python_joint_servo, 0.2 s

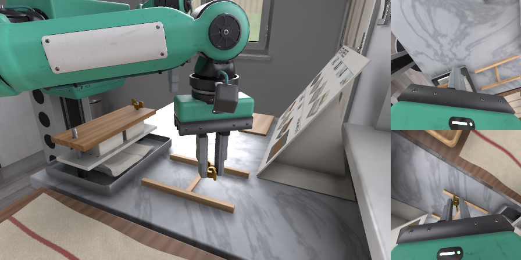R joints 84 46 -78 84 -95 97 -93, 673 -321 876, 1 0 -100, -77 -64 -1, 17. L joints 126 5 -115 104 123 -64 140, 458 -70 934, 0 0 -100, 83 -55 0, 0. Torso joints 505. Base. Camera 793 -641 1089, -39 83 -39, 90 43 1
right.servo_j([1.474, 0.801, -1.361, 1.458, -1.666, 1.693, -1.620])
right.gripper.move(0.017)
left.servo_j([2.198, 0.089, -2.004, 1.821, 2.145, -1.124, 2.443])
left.gripper.move(0.000)
torso.move(0.505)
base.move(0.000, 0.000, 0.000)

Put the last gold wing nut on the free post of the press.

right.servo_j([1.471, 0.916, -1.335, 1.664, -1.620, 1.728, -1.549])
right.gripper.move(0.000)
